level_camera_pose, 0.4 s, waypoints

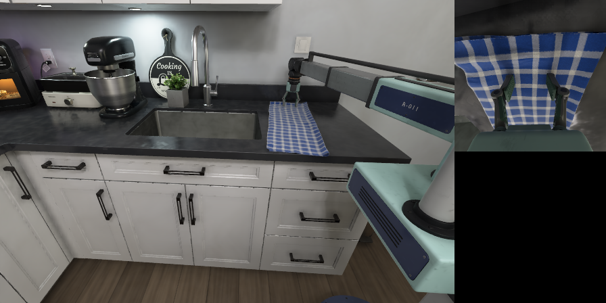R 383 386 1252, 0 100 2, 98 0 -20, 61. Base. Camera 1314, 0 50 87, 100 -1 0
R596597563500600502598500480061 B500500500

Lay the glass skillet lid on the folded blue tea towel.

R596587560500600502598500480061 B500499500
